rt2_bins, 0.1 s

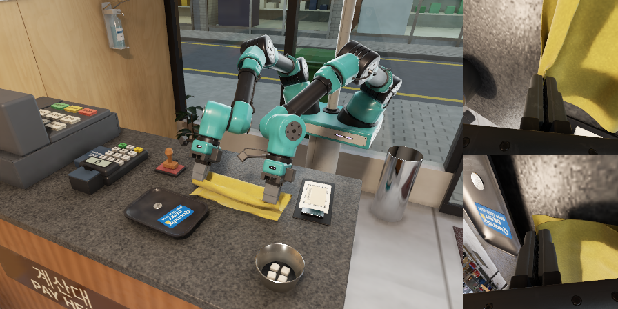R 922 -111 909, 56 6 -83, -82 -9 -56, 2. L 900 118 911, 46 6 -89, -88 -9 -46, 2. Camera 1500 394 1423, -72 -48 -50, -55 83 -1

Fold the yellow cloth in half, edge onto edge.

0 130 128 122 128 128 128 254 130 128 123 127 127 128 254
